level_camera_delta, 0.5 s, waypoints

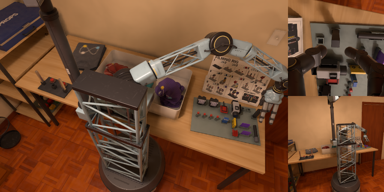R 793 1034 704, 0 100 0, -24 0 -97, 35, tips 0 -31 176, 30 122 159, 0 28 178, -30 125 157. Base. Camera 1181, 0 79 61, 100 0 0

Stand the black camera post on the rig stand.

R503548498500500500501t500500500i500503497m500501500r500500500 B500500500
